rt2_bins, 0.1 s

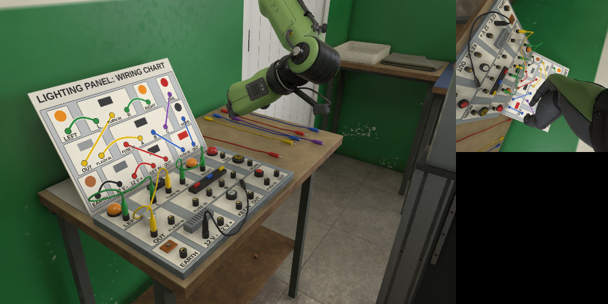R 105 -471 1048, -61 -60 -52, 78 -58 -25, 12, tips 15 28 125, 15 66 125, 6 43 74, -10 40 66. Camera 707 -44 1332, -70 -54 -47, -62 79 1

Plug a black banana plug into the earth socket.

0 128 128 120 128 128 128 225 128 128 128 128 128 128 128 128 128 128 128 128
